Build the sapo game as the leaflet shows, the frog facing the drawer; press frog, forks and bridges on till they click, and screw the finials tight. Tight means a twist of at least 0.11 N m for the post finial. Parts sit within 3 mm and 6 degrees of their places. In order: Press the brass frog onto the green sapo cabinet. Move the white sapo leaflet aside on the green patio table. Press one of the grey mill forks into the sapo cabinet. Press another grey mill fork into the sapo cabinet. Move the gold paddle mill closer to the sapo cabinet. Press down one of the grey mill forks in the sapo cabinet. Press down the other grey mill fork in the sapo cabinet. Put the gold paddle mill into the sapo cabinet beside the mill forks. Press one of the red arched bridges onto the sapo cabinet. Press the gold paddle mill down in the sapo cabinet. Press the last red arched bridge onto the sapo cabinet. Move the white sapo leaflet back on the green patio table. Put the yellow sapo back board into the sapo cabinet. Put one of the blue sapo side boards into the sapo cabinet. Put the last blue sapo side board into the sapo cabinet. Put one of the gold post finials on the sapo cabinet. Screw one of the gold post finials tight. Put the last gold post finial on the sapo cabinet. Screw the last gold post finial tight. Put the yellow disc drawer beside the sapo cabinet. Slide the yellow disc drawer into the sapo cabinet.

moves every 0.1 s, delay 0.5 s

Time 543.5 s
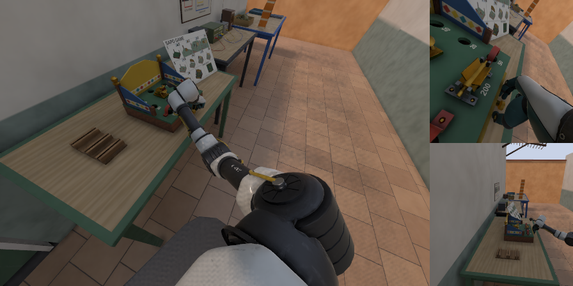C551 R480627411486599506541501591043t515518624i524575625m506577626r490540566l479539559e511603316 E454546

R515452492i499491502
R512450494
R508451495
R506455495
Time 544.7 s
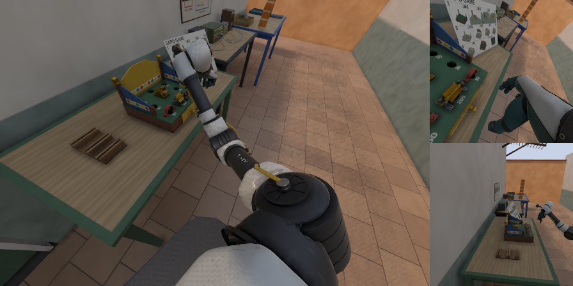C551 R492588406486599506541500591077t515501624i524593626m506592625r490540566l479539559e516592326 E454546

hold
hold
hold
hold
R500497499
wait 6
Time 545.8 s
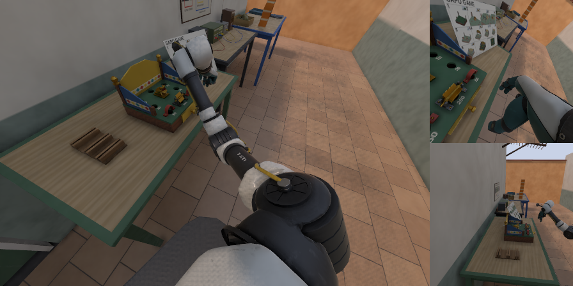C551 R492588406486599506541500591077t515501624i524593626m506592625r490540566l479539559e516592326 E454546

hold
hold
hold
hold
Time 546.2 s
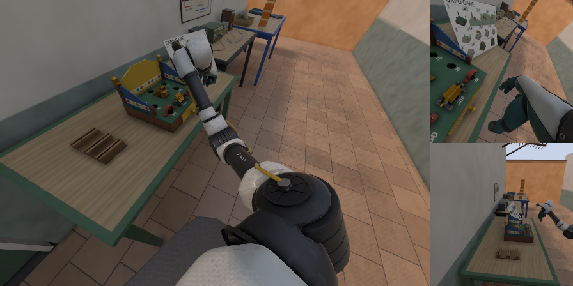C551 R492588406486599506541500591077t515501624i524593626m506592625r490540566l479539559e516592326 E454546

done
